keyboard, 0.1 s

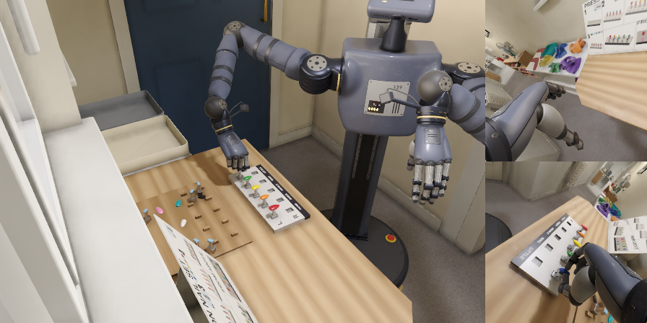R -28 815 1063, 0 100 0, 57 0 -82, 2, tips 18 34 106, 18 58 108, 7 45 64, -10 43 57, -22 41 52. L 390 597 720, 0 100 0, 18 0 98, 96, tips 15 12 123, 21 -106 124, 4 -106 125, -13 -107 122, -28 -104 102. Base. Camera 873, -1 59 81, 100 2 0

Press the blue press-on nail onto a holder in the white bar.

R> f1 e1 x2
